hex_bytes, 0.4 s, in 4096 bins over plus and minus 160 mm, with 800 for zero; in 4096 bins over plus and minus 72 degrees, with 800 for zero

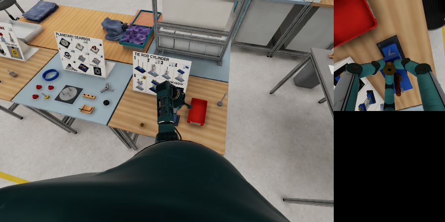R 54 761 449, 0 100 0, -93 0 -36, 20, tips 0 -18 152, 16 9 151, -15 9 152. Base. Camera 1720, 0 87 50, 100 0 0

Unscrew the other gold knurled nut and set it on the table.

800800800800800800D4A80076183A8B586C85A74886A859800800800
